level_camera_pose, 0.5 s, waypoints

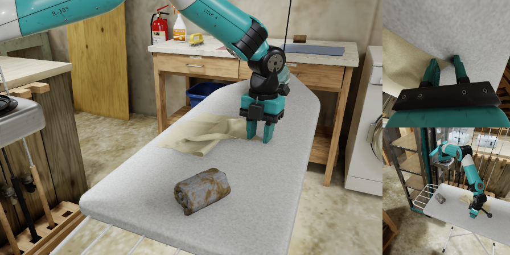R 167 338 698, 0 100 0, 83 0 -55, 32. Camera 1231, -1 41 91, 100 2 0
R542585425500600500583500445032

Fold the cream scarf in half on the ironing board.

R540585426500600500583500445013
